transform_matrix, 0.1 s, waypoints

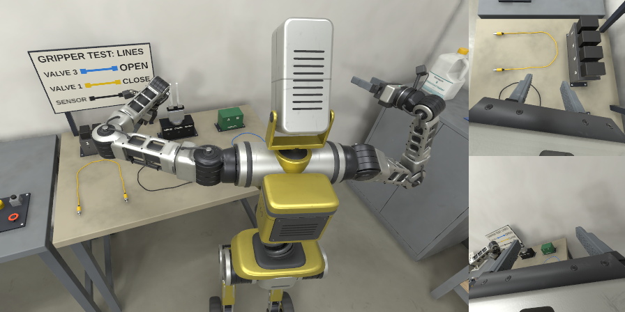R 299 -298 451, 88 47 -7, 45 -86 -24, 110. L 396 503 177, -11 55 -82, 99 5 -10, 57. Base. Camera -490 242 860, 72 -12 -68, -10 -99 7
right matrix: 0.171 0.446 0.879 0.299 -0.176 -0.864 0.472 -0.298 0.969 -0.235 -0.070 0.451; gripper: 0.110
left matrix: 0.010 0.994 -0.109 0.396 0.830 0.053 0.555 0.503 0.557 -0.096 -0.825 0.177; gripper: 0.057
base: 0.000 0.000 0.000

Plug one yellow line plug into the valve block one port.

right matrix: 0.171 0.446 0.879 0.299 -0.175 -0.864 0.472 -0.297 0.969 -0.235 -0.070 0.451
left matrix: -0.135 0.972 -0.193 0.380 0.828 0.218 0.517 0.522 0.545 -0.090 -0.834 0.165
